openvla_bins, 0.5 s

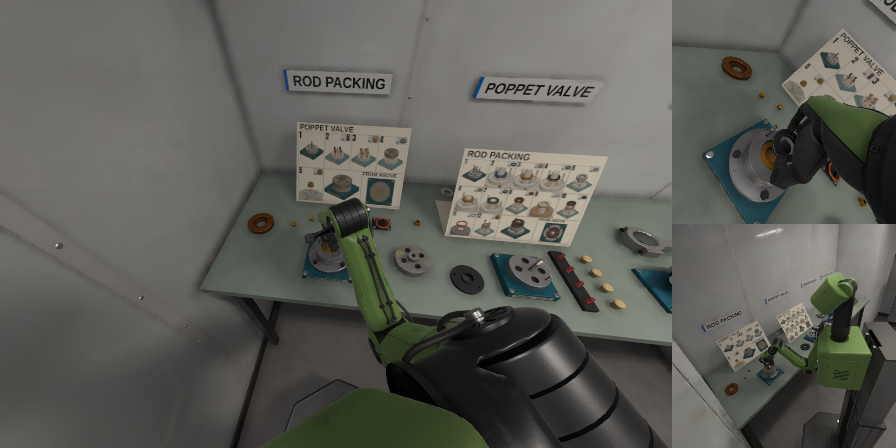R -22 44 659, 1 66 75, -31 -72 63, 27, tips 16 19 107, 16 77 108, 6 45 63, -10 43 56. Base. Head -26 49. Camera 641, 0 -66 -75

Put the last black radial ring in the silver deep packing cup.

129 132 134 128 129 128 32 128 128 128 128 128 128 128 128 128 128 128 128 128 128 128 128 128
